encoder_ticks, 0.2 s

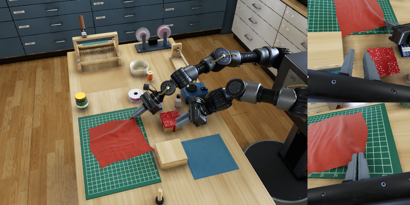R joints 101 3 -124 34 -26 2 -52, 911 -141 851, 85 15 -51, 18 -98 0, 2. L joints 126 5 -126 75 -39 3 -29, 751 36 940, 71 -23 -67, -31 -95 0, 20. Torso joints 473. Camera 1067 797 1816, -19 -71 -68, -97 26 0
3195,2086,637,2432,1754,2073,1460,2,3486,2102,613,2898,1603,2083,1721,20,473

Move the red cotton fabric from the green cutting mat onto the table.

3225,2105,639,2455,1682,2092,1473,3,3487,2102,613,2899,1603,2082,1722,20,473
